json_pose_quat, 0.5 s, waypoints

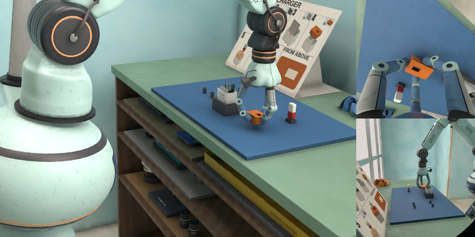R 473 57 47, 0 0 -100, -8 100 0, 34, tips 0 -23 146, 22 13 146, -22 13 146. Base. Camera -215 -1085 545, 35 86 -36, 93 -37 2
{"arm": {"position": [0.473, 0.057, 0.047], "rotation": [0.001, -0.039, 0.999, 0.000], "gripper": 0.034, "thumb": [0.000, -0.023, 0.146], "index": [0.022, 0.013, 0.146], "middle": [-0.022, 0.013, 0.146]}, "base": [0.000, 0.000, 0.000]}

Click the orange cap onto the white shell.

{"arm": {"position": [0.469, 0.072, 0.096], "gripper": 0.020, "thumb": [0.000, -0.013, 0.142], "index": [0.006, 0.005, 0.138], "middle": [-0.005, 0.006, 0.138]}}
